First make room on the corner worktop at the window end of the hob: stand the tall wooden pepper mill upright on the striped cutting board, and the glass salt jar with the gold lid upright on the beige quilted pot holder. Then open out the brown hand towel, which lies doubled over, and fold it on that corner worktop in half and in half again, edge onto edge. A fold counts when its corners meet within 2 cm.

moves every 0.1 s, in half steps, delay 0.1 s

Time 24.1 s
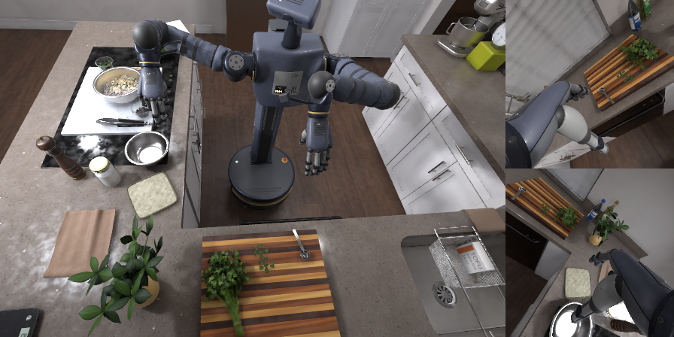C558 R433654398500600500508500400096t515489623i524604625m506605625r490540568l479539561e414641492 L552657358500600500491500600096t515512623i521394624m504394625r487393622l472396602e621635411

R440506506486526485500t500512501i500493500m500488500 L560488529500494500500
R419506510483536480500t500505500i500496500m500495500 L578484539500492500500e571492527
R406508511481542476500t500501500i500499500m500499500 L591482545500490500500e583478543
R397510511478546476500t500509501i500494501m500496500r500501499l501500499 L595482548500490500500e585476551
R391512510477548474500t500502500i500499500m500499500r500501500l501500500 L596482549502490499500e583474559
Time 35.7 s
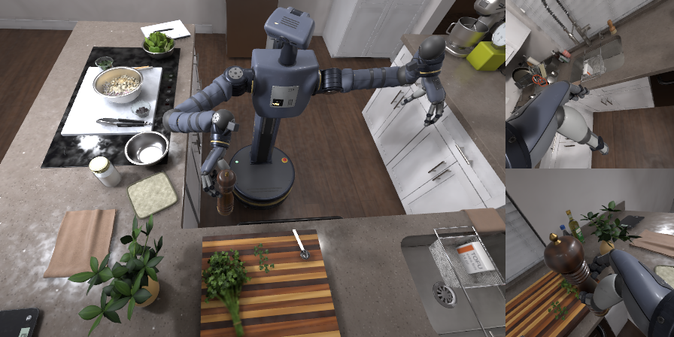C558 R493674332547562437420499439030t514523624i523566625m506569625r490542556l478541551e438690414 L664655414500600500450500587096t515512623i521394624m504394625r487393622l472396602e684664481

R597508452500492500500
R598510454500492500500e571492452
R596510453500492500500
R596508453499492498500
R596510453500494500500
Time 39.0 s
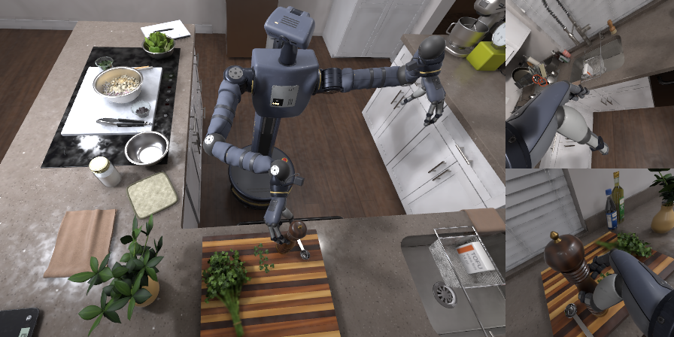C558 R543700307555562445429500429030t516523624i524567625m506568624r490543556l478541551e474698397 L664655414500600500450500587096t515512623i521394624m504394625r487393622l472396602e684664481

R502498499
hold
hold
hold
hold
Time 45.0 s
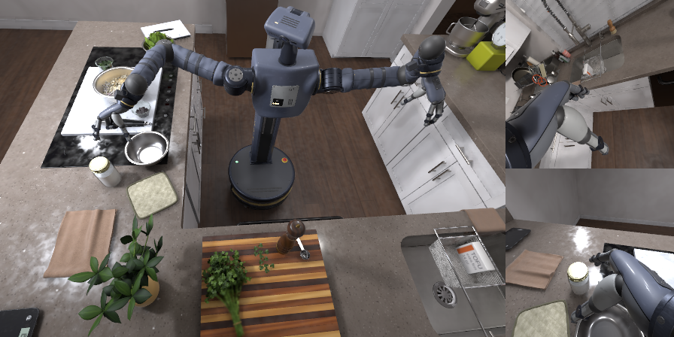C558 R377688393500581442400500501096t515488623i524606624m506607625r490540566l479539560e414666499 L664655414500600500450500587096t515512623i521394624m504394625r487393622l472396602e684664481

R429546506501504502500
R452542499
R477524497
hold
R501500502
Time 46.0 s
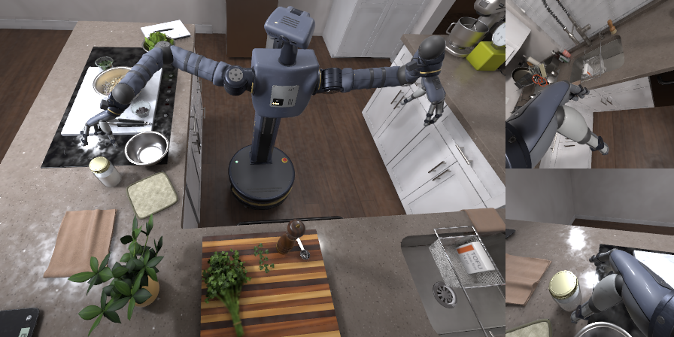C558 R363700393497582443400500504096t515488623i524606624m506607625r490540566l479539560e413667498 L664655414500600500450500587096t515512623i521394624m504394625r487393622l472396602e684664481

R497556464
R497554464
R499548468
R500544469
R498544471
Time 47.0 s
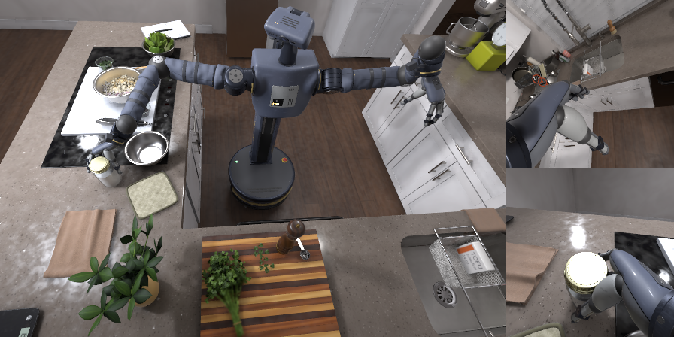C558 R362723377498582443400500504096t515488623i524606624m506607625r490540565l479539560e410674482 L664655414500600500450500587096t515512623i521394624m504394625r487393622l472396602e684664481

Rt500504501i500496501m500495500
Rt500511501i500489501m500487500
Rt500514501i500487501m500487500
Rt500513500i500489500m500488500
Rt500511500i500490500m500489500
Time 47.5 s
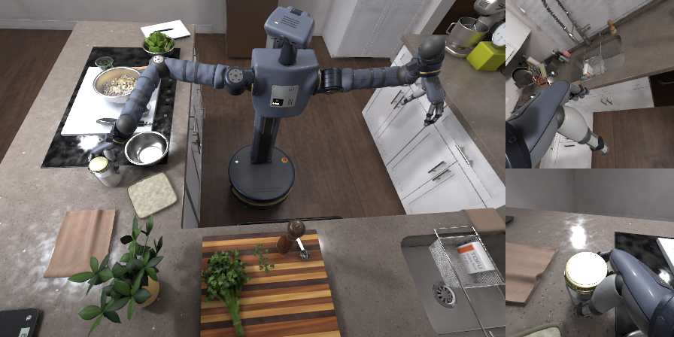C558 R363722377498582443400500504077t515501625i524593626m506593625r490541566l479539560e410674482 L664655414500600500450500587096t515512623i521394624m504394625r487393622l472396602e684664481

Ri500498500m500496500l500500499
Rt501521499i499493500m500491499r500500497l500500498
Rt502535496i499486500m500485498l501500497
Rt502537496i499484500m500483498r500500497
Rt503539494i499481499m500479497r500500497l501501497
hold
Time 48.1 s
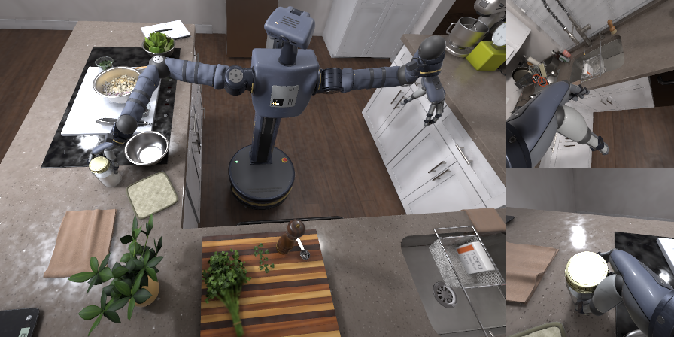C558 R363722377498582443400500504069t515505624i523589626m506590625r490540563l479539557e410674481 L664655414500600500450500587096t515512623i521394624m504394625r487393622l472396602e684664481

Rr500500497l500500498
Rl500500498
R500496500r499501497l500500498
R500476500
R503452498l500501498
R529434494498498501500r500501498
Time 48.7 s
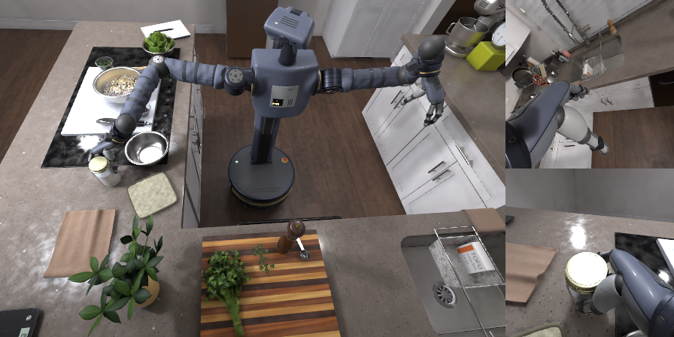C558 R363720377498582443400500504069t514505625i523589626m506590625r490541558l479540553e410673482 L664655414500600500450500587096t515512623i521394624m504394625r487393622l472396602e684664481

R561432493498494501500
R587454489500490500500
R600480483500488500500e499508498
R607496479500488500500
R607498479500488500500
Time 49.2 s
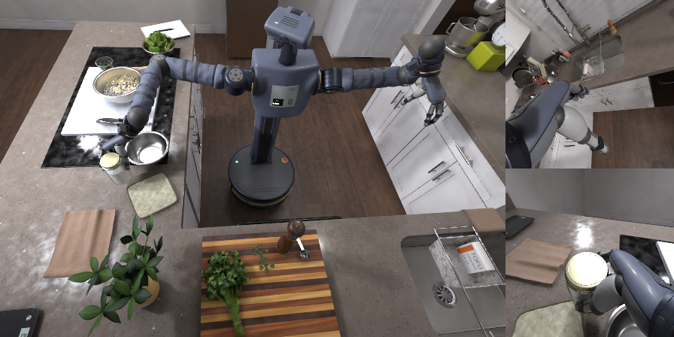C558 R382710374502582443400500497069t514505625i523589626m506590625r490542556l478541551e410673483 L664655414500600500450500587096t515512623i521394624m504394625r487393622l472396602e684664481

R606496482502486499500
R604496483502486499500
R594506485502488499500
R575520489500492500500
R544534495500496500500t505538493i499481499r500501500l500501500
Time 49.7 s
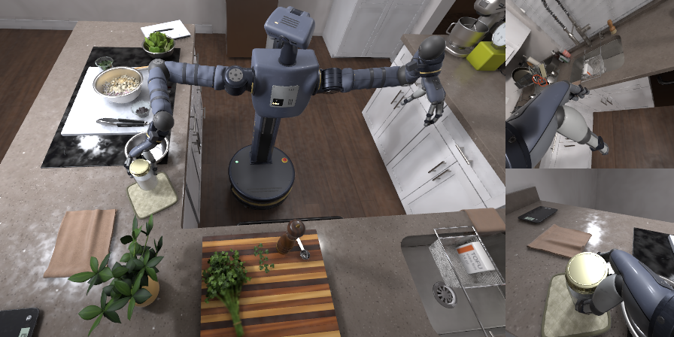C558 R409712369508583444401500486069t514505625i523589626m506590625r490542556l478541551e409675478 L664655414500600500450500587096t515512623i521394624m504394625r487393622l472396602e684664481

R516538500
R503522501500498500500
R502506503
hold
hold
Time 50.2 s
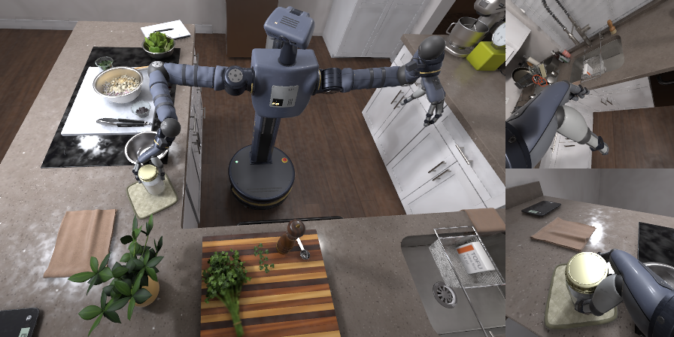C558 R412719368509583445401500484069t515505624i523589626m506590625r490543556l478542551e409676476 L664655414500600500450500587096t515512623i521394624m504394625r487393622l472396602e684664481

hold
Rt504537494i499482499m499480496
hold
R501492502
hold
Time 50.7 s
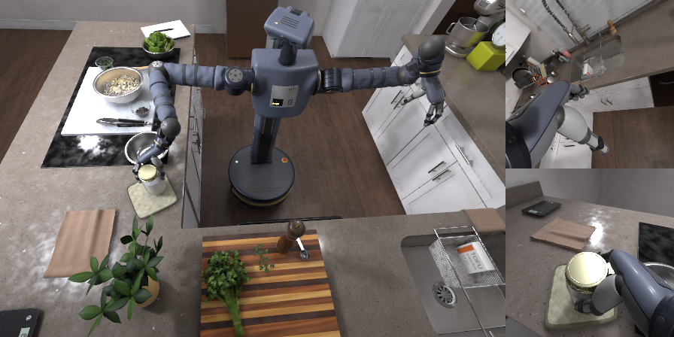C558 R412719368509583445401500484069t516505625i523589626m505589625r490543556l478542551e409676476 L664655414500600500450500587096t515512623i521394624m504394625r487393622l472396602e684664481

hold
Rt503536494m501481497
hold
R501498502
R502502503
R502506503
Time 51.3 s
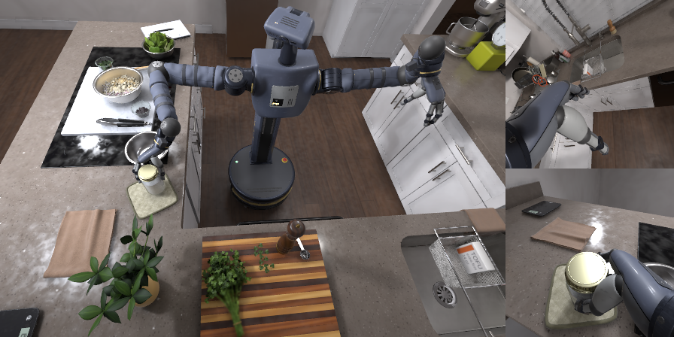C558 R412719368509583445401500484069t516505625i523589626m506589625r490543556l478542551e409676476 L664655414500600500450500587096t515512623i521394624m504394625r487393622l472396602e684664481

R501506502
R501508502
R501508502t502536495
R502512503
R501496502
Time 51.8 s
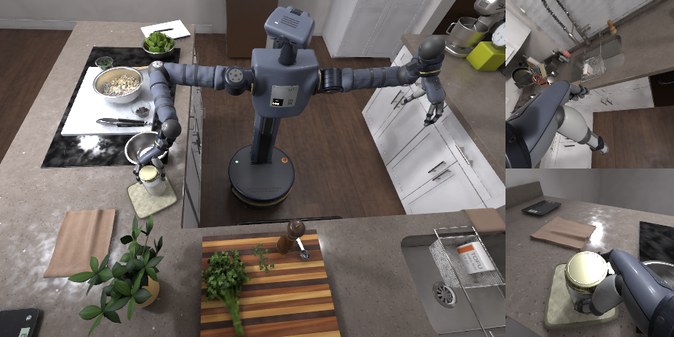C558 R413720368508582444401499484069t516505625i524589626m506589625r490543556l478542551e409676476 L664655414500600500450500587096t515512623i521394624m504394625r487393622l472396602e684664481

hold
hold
hold
hold
hold
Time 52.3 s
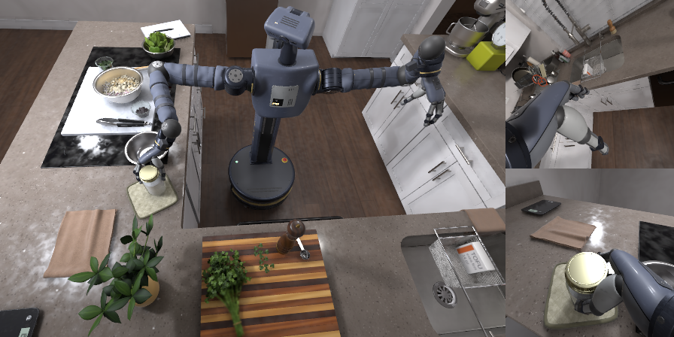C558 R413720368509583445401500484069t516505625i523588626m506589625r490543556l478542551e409676476 L664655414500600500450500587096t515512623i521394624m504394625r487393622l472396602e684664481

R500500500t501520499i500491500m500490499
Rt500502500i500499500m500499500
Rt500499500i500501500m500501500
Rt500498500i500503500m500503500
Rt500497500i500504500m500503500
Rt500493500i500507500m500506500r500499502l500499501
Rt500487499i500510500m500514500l501498503
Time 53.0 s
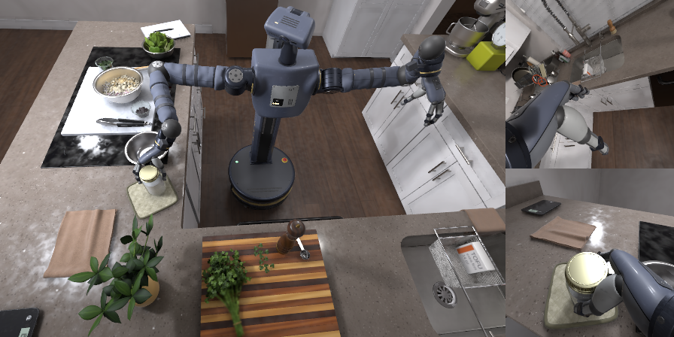C558 R413720368509583445401500484078t515500624i524593626m506593625r490543556l478542551e409676476 L664655414500600500450500587096t515512623i521394624m504394625r487393622l472396602e684664481

Rt500488499i500508500r500498506l501498505
Rt500494499i500507499r500499504l501499505
Rl500500503
Rr500500502l500500502
Rl500500502
R499492505r500500502
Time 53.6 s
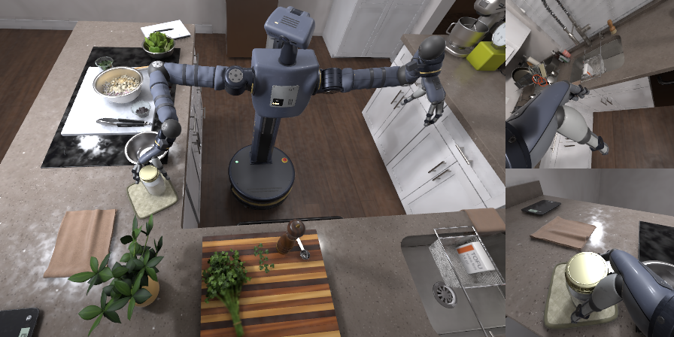C558 R413720368509583445401500484096t515488623i524604625m506606625r490541562l479539557e409676476 L664655414500600500450500587096t515512623i521394624m504394625r487393622l472396602e684664481

R499474517r500500502
R495452531r500500502l500500501
R493430546
R491418555
R490416557
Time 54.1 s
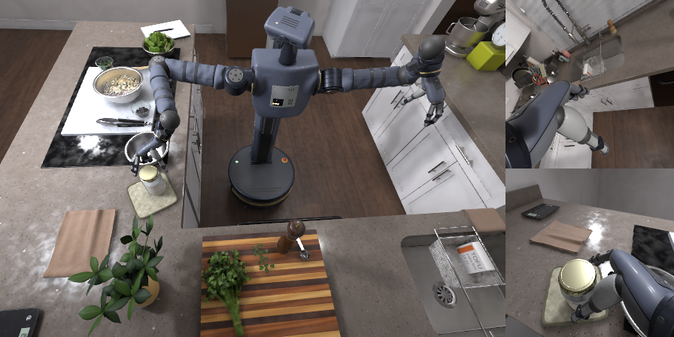C558 R412711374509583445401500484096t515488623i524604625m506606625r490541565l478539559e410673483 L664656414500600500450500587096t515512623i521394624m504394625r487393622l472396602e684664481

R493432546
R497466523
hold
R499500498
hold
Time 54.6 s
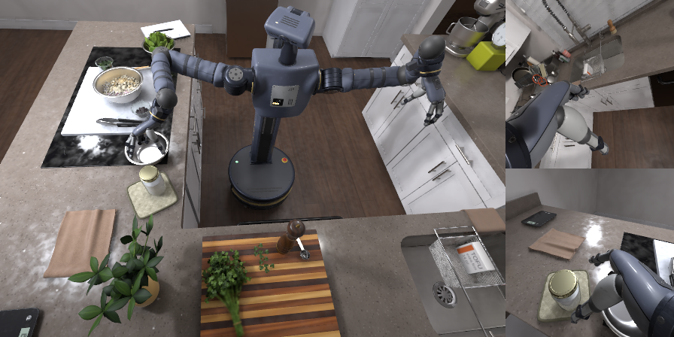C558 R411697383509583445401500484096t515488623i524604625m506606625r490541566l478539560e411670492 L664655414500600500450500587096t515512623i521394624m504394625r487393622l472396602e684664481

Rm500499500
R500500500i498502499m499488501
Ri495502499m498456487
Ri493502499m499443463
Ri494502499m501458455
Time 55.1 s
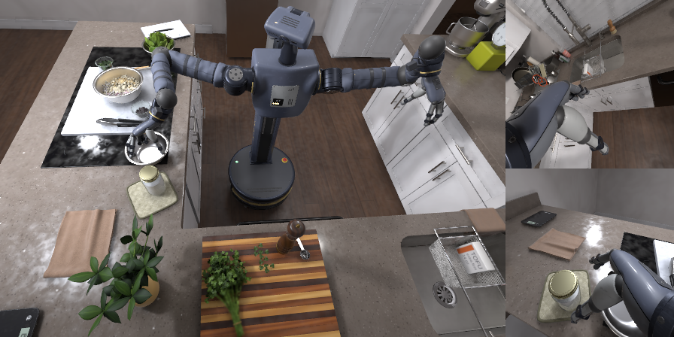C558 R410697383509583445401500484091t515488623i521603625m505586624r490541566l478539560e411670492 L664655414500600500450500587096t515512623i521394624m504394625r487393622l472396602e684664481

Rm501483469
Rm501497488
Rm501499494
Rm500500495
R490500499t500507501i500493501
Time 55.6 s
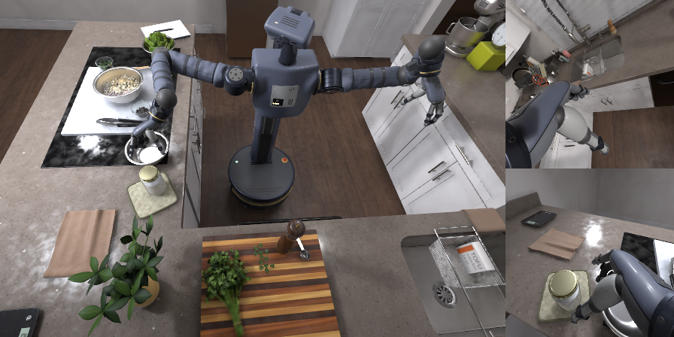C558 R410697383509583445401500484071t515488623i515605624m506544578r490541566l478539560e411670492 L664655414500600500450500587096t515512623i521394624m504394625r487393622l472396602e684664481

R468500498504500500500t500511501i500488501
R444498497508502502500t500513501i500487501
R422498491510502501500t500512500i500487500
R410500487513502502500t500512500i500487500
R405504486513502502500t500513500i500488500
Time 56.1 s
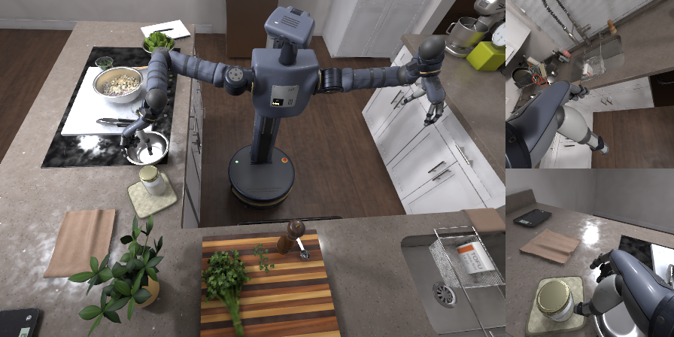C558 R399697382508586449401500485048t515502624i515589625m506544574r490541566l478539560e411670491 L664655414500600500450500587096t515512623i521394624m504394625r487393622l472396602e684664481

R407510475514502503500t500512500i500488500
R418522458514502503500t500511500i500489500
R436538441511502503500t500509500i500495500
R458550427511502503500t500499500i500498500
R474558420509502504500t500510498i501486497m500500498r500500499l501500499
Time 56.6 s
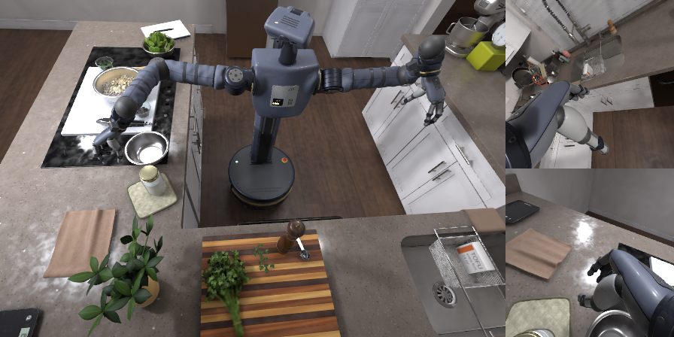C558 R377702374507591460401501486022t515521624i515571625m506543574r490541566l478539560e409675476 L664655414500600500450500587096t515512623i521394624m504394625r487393622l472396602e684664481

R484560416507502503500t500501500i500499500m501500500r500500501l501500500
R488560416507502503500t501514497i501489497m500500499r500500499l500500499
R490558415507502503500t500499501i499505501m500500501r500500501l500500501e531540397
R489558417507502503500e538528397
R489554420508502505500
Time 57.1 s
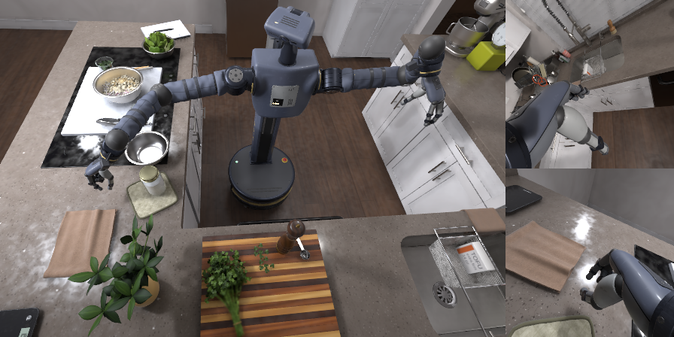C558 R371718353505594467401501487008t516530623i516563624m506543573r490541565l479539559e414687449 L664655414500600500450500587096t515512623i521394624m504394625r487393622l472396602e684664481

R491548428507500503500
R494538440504500502500
R495524461502502503500
R498510482
hold
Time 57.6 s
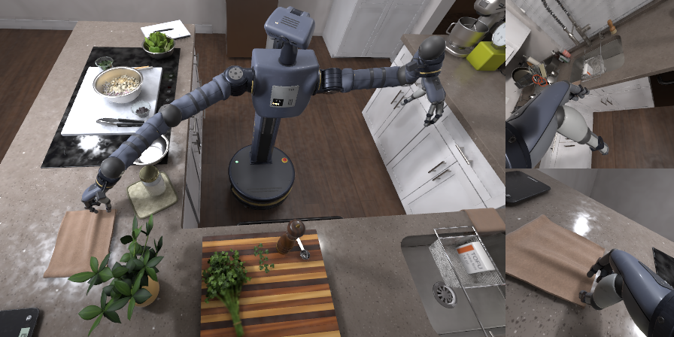C558 R369730336504596473401501488016t515524625i515569625m506543574r490541566l479539560e428690425 L664656414500600500450500587096t515512623i521394624m504394625r487393622l472396602e684664481

hold
hold
hold
hold
R500502500
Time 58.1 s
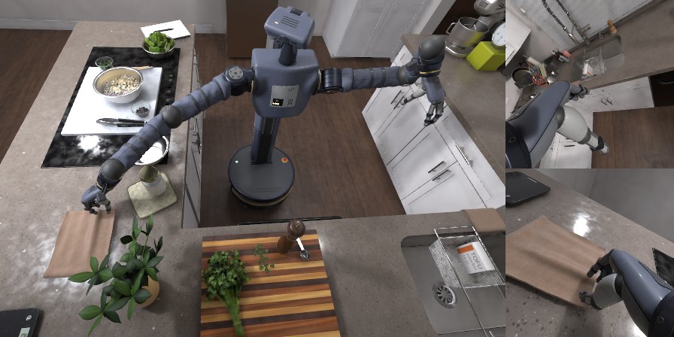C558 R369730336503596473401500488016t515524625i515569625m506543574r490541566l479539560e428690425 L664655414500600500450500587096t515512623i521394624m504394625r487393622l472396602e684664481

R500502500
hold
hold
R502510499503496501500
R502520499504494500500
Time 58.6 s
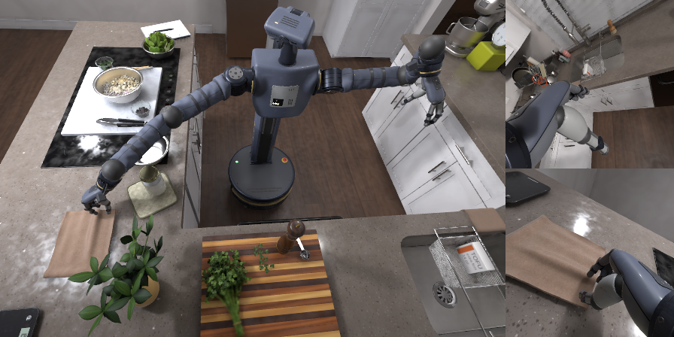C558 R369731336503596473401500488016t515524625i515569625m506543574r490541566l479539560e428691425 L664655414500600500450500587096t515512623i521394624m504394625r487393622l472396602e684664481

R503526498504492500500
R503524498503492501500
R502514499503496501500
hold
hold
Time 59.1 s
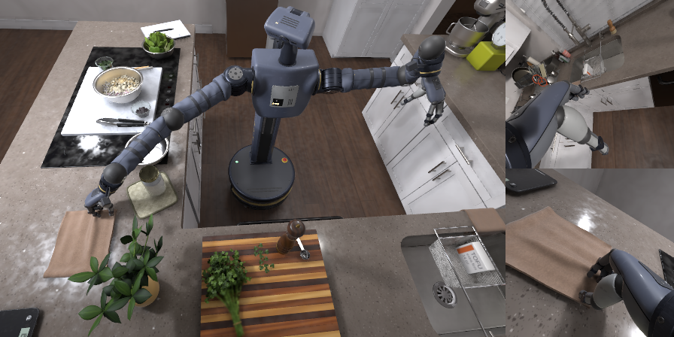C558 R369736335504597476402500483017t515524625i515569625m506543574r490541566l479539560e429692424 L664655414500600500450500587096t515512623i521394624m504394625r487393622l472396602e684664481

hold
R500502500
R500506500
R500510500
R500512500
R500514500
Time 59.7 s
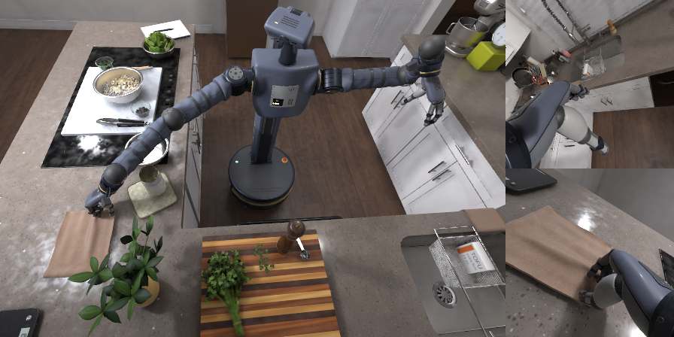C558 R369737335504597476402500483017t515524625i515569625m506543574r490541566l479539560e429692423 L664655414500600500450500587096t515512623i521394624m504394625r487393622l472396602e684664481

R500500500
Rt499499500
hold
hold
hold
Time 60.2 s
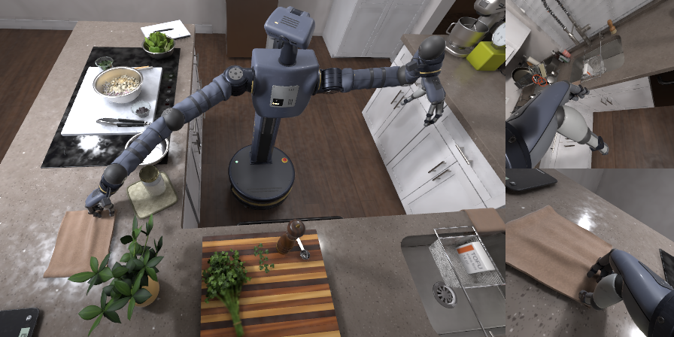C558 R369737335504597476402500483017t515524625i515569625m506543574r490541566l479539560e429692424 L664656414500600500450500587096t515512623i521394624m504394625r487393622l472396602e684664481

hold
Rt500504500i500497500
Rt500505500i500496500
Rt500505500i500495500
Rt500505500i500495500
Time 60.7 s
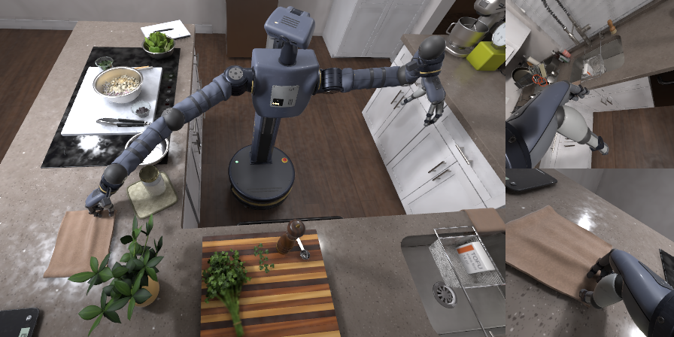C558 R370737336504597476402500483012t516528625i515567625m506543574r490541566l479539560e429692424 L664655414500600500450500587096t515512623i521394624m504394625r487393622l472396602e684664481

Rt499505500i500495500
Rt499505500i500495500
Rt500505500i501494500
Rt500506500i501494500
Rt500506499i501493499
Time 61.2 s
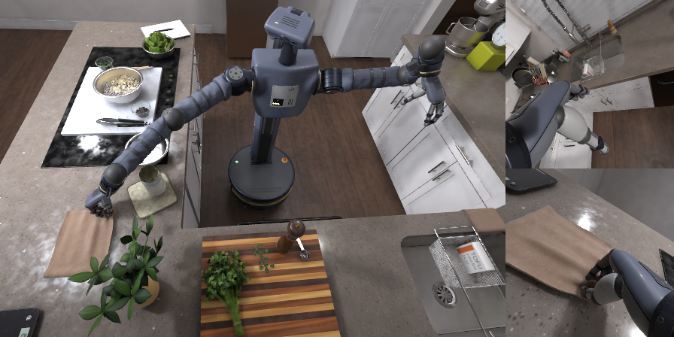C558 R370737336504597476402500483004t516533625i516561626m506543574r490541566l479539560e429692424 L664655414500600500450500587096t515512623i521394624m504394625r487393622l472396602e684664481

Rt500507499i501492499
Rt500507499i501492499
Rt500509497i501490497l500500499
Rt502524491i504476490m500500498r500500497l500500497
Rt504535483i507466482m500500497
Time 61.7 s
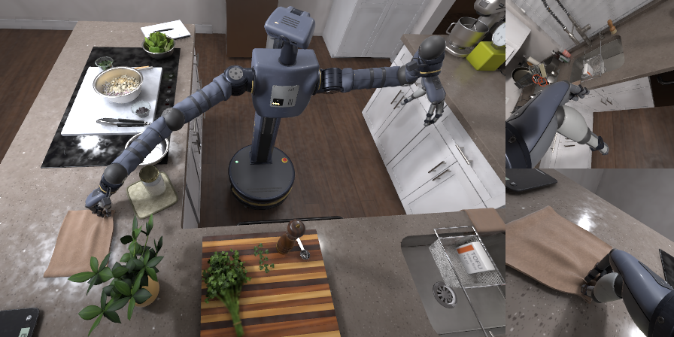C558 R370737336504597476402500483000t515537625i516555626m506543574r490541566l479539559e429692424 L664655414500600500450500587096t515512623i521394624m504394625r487393622l472396602e684664481

Rt504537481i507465480m500500497r500500497l501500497
Rm500500497r500500497l501501498
Rm500500497l501501498
Rm500500497r500500497l500500498
Rm500500497l500500498
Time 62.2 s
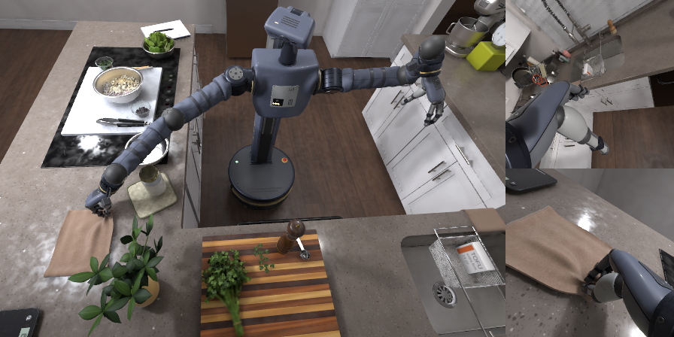C558 R370737336504597476402500483000t515538625i517554626m506543569r490541561l479540555e429692424 L664655414500600500450500587096t515512623i521394624m504394625r487393622l472396602e684664481

R498500501m500500497r500500497l500500498
R492486510m500500497l500501498
R484472519m500500497r499501498l500501498
R472470531m500501498
R465476538500502500500r500501499l500501499
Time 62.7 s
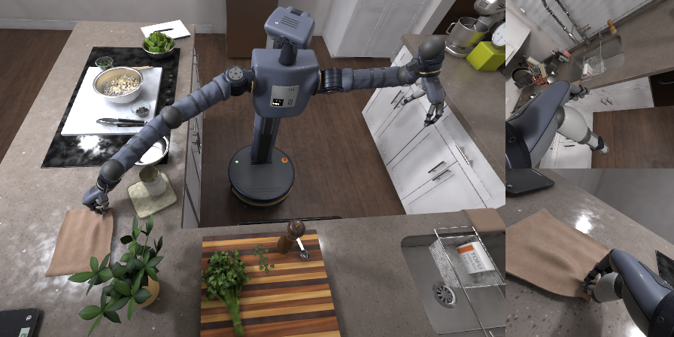C558 R367733338504597476402500483000t515538625i517554626m506544564r490541557l479541552e427692426 L664656414500600500450500587096t515512623i521394624m504394625r487393622l472396602e684664481

R463486539m500501499r500501499
R469492530
R481496519r500501499
Rr500501499
hold
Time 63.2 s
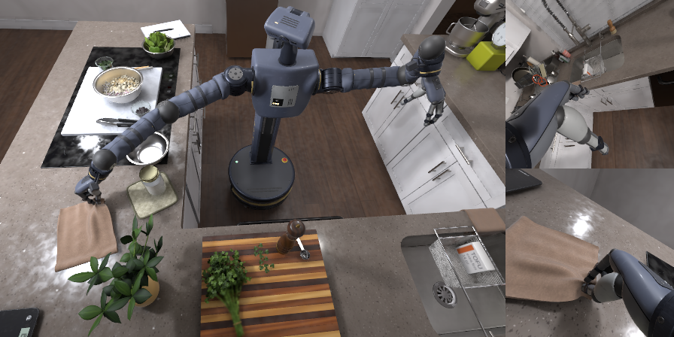C558 R360730346504597476401500484000t515538625i517554626m506545563r490542556l478542551e423690432 L664655414500600500450500587096t515512623i521394624m504394625r487393622l472396602e684664481

hold
hold
R482500520498504501500
R462498542496506500500
R447498558493508500500i507466480
R442498566490508499500
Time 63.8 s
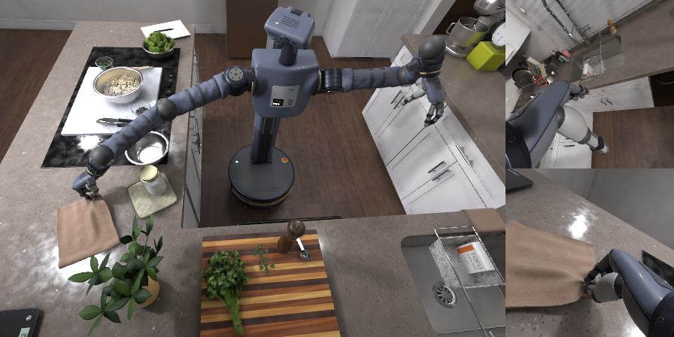C558 R355730351503597474401500487000t515538625i517554626m506545563r490543556l478542551e421691435 L664656414500600500450500587096t515512623i521394624m504394625r487393622l472396602e684664481

R442498570492508498500
R444496574495508499500
R453496576497508499500
R460496581500508500500
R470494586505506501500
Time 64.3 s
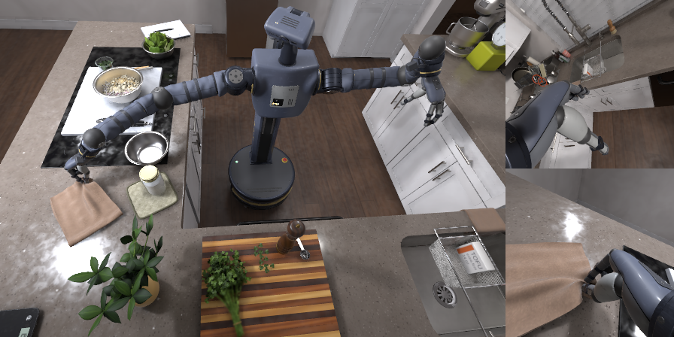C558 R340730371502595469400500494000t515538624i516554626m506545563r490543556l478542551e414689450 L664655414500600500450500587096t515512623i521394624m504394625r487393622l472396602e684664481

R480494590510506501500
R489492589513506499500
R495494588513506499500
R497498584512506500500e495456561
R500504580511506498500e501460556
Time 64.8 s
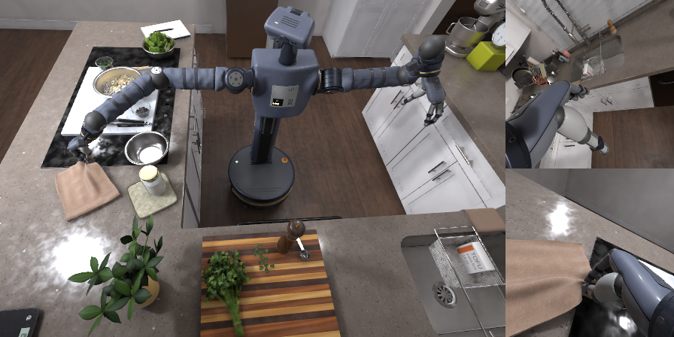C558 R336728397499598479400499501000t515538624i516554626m506545563r490543556l478542551e409676472 L664655414500600500450500587096t515512623i521394624m504394625r487393622l472396602e684664481

R499512575506508499500e503464552
R501516570504510500500e505462544
R501516563502510499500e507468538
R500516554502508499500
R501510532
